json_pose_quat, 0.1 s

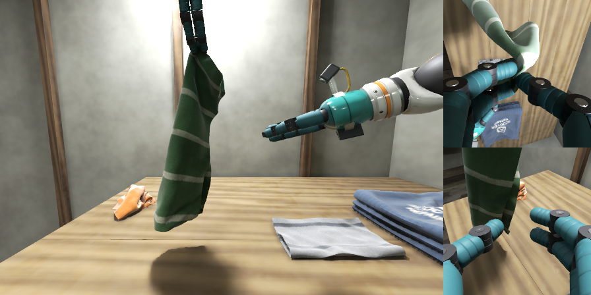R 511 -110 1106, 49 82 -30, 86 -51 0, 26, tips 0 -22 146, 12 21 147, -12 21 147. L 543 48 1292, 31 -11 -94, 95 -2 31, 0, tips 0 7 143, 12 -8 145, -12 -8 145. Base. Head 0 6. Camera 200 0 1106, 99 0 -10, 0 -100 0
{"right": {"position": [0.511, -0.110, 1.106], "rotation": [0.292, -0.703, -0.398, -0.512], "gripper": 0.026, "thumb": [0.000, -0.022, 0.146], "index": [0.012, 0.021, 0.147], "middle": [-0.012, 0.021, 0.147]}, "left": {"position": [0.543, 0.048, 1.292], "rotation": [0.148, 0.710, 0.684, 0.075], "gripper": 0.000, "thumb": [0.000, 0.007, 0.143], "index": [0.012, -0.008, 0.145], "middle": [-0.012, -0.008, 0.145]}, "base": [0.000, 0.000, 0.000], "head": [-0.001, 0.103]}

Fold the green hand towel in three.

{"right": {"position": [0.509, -0.107, 1.109], "rotation": [0.292, -0.700, -0.395, -0.518], "thumb": [0.000, -0.023, 0.146], "index": [0.012, 0.021, 0.146]}, "left": {"position": [0.544, 0.048, 1.289], "rotation": [0.148, 0.678, 0.717, 0.066], "thumb": [0.000, -0.004, 0.138], "index": [0.012, 0.001, 0.141], "middle": [-0.012, 0.001, 0.141]}, "head": [-0.001, 0.105]}
